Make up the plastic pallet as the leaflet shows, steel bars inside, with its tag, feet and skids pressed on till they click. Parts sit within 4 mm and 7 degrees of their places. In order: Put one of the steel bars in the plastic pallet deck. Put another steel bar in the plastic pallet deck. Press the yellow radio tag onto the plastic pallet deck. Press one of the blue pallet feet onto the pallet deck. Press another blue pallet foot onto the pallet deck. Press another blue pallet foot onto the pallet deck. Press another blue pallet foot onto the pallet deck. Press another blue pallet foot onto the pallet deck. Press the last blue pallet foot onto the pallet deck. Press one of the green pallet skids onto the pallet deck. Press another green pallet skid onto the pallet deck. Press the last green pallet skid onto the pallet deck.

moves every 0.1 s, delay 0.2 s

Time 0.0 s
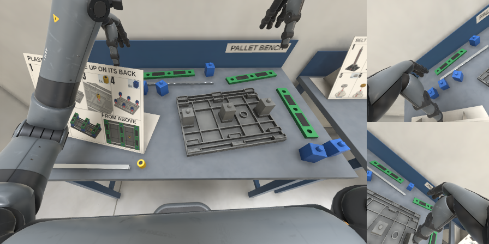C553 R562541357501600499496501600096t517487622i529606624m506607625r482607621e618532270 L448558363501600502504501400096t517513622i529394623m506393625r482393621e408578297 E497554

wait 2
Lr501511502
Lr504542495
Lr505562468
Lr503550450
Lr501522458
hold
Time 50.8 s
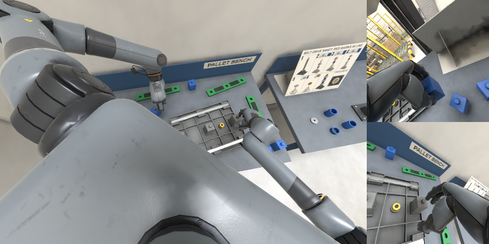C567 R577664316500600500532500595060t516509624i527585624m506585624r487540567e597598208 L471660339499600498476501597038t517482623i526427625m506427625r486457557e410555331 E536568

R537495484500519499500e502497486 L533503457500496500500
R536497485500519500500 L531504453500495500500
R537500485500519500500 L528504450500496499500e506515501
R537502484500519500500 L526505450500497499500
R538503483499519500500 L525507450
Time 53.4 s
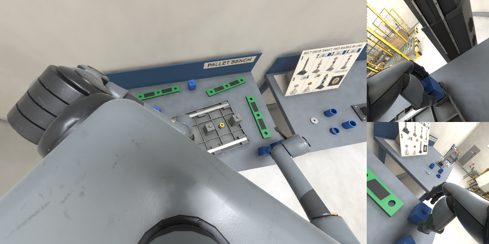C567 R631687293499600499594501535059t517509624i527585624m506585624r487540567e592602203 L504683276504600497468505595038t517481623i526427625m506427625r486457557e424591323 E536568

R500506500t500511500i499488500m500488500 L499507500
Rt500510500i500499500 L499507500
Rt501504499i500499499m500499499 L499505500
Rt502515497i499493499m500494498r500500498 L499505500
Rt503525493i499486497m500488495r500500497 L499505500
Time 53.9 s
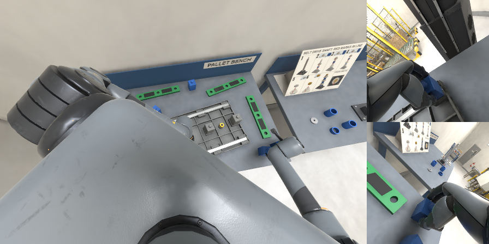C567 R631690293499600499594501535040t516518624i526576625m506575625r487540567e590603205 L504686276504600497468505595038t517481623i526427625m506427625r486457557e425592322 E536568

Rt502527492i499485497m500486495r500500497
Rt502529492i499483497m500484496r500500497 L498502501
Rm500484496r500500497 L498500501
Rr500500497 L498498501
Rr500500497 L498497501
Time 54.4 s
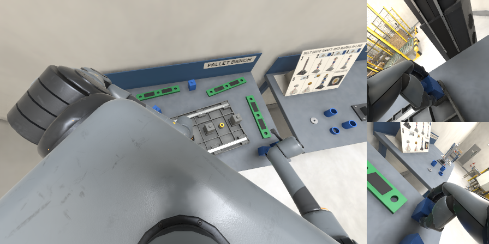C567 R631690293499600499594501535038t516520623i526574625m506574624r487540563e590603205 L505686276504600497468504595038t517481623i526427625m506427625r486457557e425592322 E536568

L498497501
Rt504530491r500501497
hold
L499497500
Rr500501499 Lt503477495i499512497m500513495
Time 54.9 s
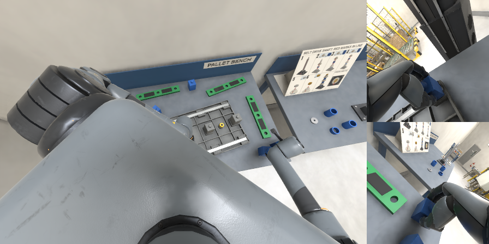C567 R631690293499600499594501535038t516520623i526574625m506574625r487541558e590603204 L504685276504600497468504595038t517481623i526427625m506427625r486457557e425592322 E536568

L499498500t501492499i500504499m500504499
R500499500 L499499500t500501500i500499500m500499500
R500493500 L499500500t500501500i500499500m500499500
R500485500e507494494 Lt500501500i500498500m500498500
R497476500e509492490 L499499500t500502500i500498500m500498500
R493468500e508492488 L500497500t500505500i500495500m500494500r500501502
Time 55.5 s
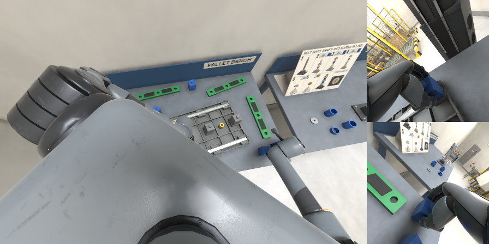C567 R631687293499600499594501535038t516520623i526574625m506574625r487542557e592602203 L504685276504600497468504595043t516484623i526425625m506425625r486457557e425592322 E536568

R484463499e506492485 L500491499t500507500i501492500m500492499r500501505
R474462499e503494485 L500484500t500505500i501494500m500494499r500501505
R461467499500501500500e498499488 L500475500r500501506
R453475498e494504491 L500469502i500499500m500499500r500501505
R448482498e490508495 L502467508t501502500i500498500m500498500
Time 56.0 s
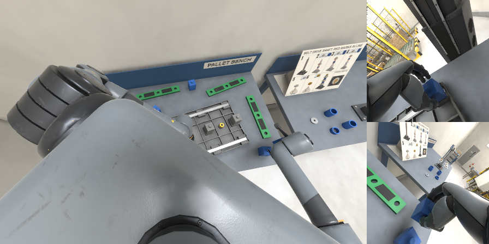C567 R619669293499600500594501535038t516520623i526574625m506574625r487542557e594598196 L504678276504600497468504595057t516490623i527417625m506416624r487459563e423589324 E536568

R446486498e487510498 L504468516500501501500r500500502
R446490498e485512501 L507471529500502501500t500501500
R445496497e483514504 L507475540
R444499497499501500500e480515506 L505481548500502500500
R443501497e478516508 L502486552500503500500
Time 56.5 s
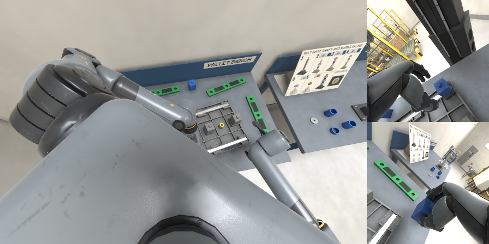C567 R591662292500600500594500534038t516520623i526574625m506574625r487542557e587604194 L507662288503600497470504595060t517492623i527415625m506415624r487459566e422578331 E536568

R443505497e476515509 L495490553500503501500
R444508498e475515510 L489493551500503501500
R447511498e474514510 L482495548500504501500
R449514497500501500500e474513510 L475496546500504501500
R456518497 L469497542500503501500
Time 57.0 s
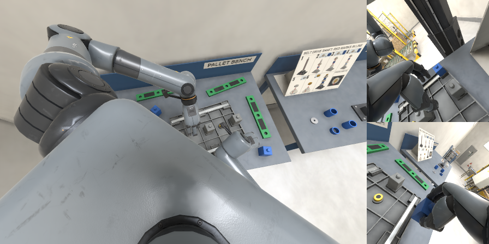C567 R560665290500600499594500533038t516520623i526574625m506574625r487542557e573612199 L503656316503600497476504597060t517492623i527415625m506415624r487459566e421567336 E536568

R466522498500500501500 L464499537500503501500
R479524499 L458500532500504501500
R490523500 L454500528501504501500
R496518500 L452500524501504501500
R499511500 L451501520500503501500
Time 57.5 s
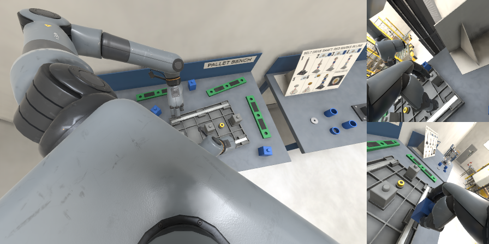C567 R545677290500600499595501533038t516520623i526574625m506574625r487542557e564616203 L483656336502600497483503598060t517492623i527415625m506415624r487459566e414557334 E536568

R500506500 L451502516500503501500
R500503500 L449503512501504501500
L448505508501503501500
Rt503529492i499484496r500501500 L448507506500503501500
L450514504500503501500
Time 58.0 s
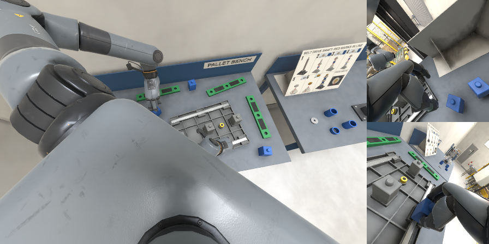C567 R544680290499600499595501533038t516520623i526574625m506574625r487542557e563616203 L455657344501600498489502599060t517492623i527415625m506415624r487459566e407548329 E536568

R500500500 L454521502500502501500
L464527501500502501500
L474531500e502517501
Re502499502 L486530500501501501500
L494525501
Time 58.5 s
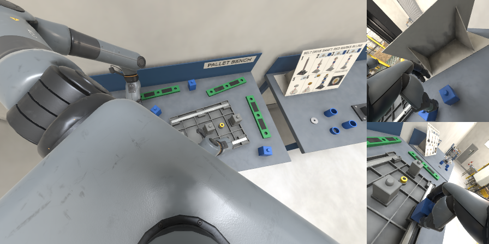C567 R544680290499600499595501533038t516520623i526574625m506574625r486543557e563616204 L433669346500600497493503600060t517492623i527415625m506415624r487459566e405551327 E536568

L498518500
L499512500
L500506500
hold
hold
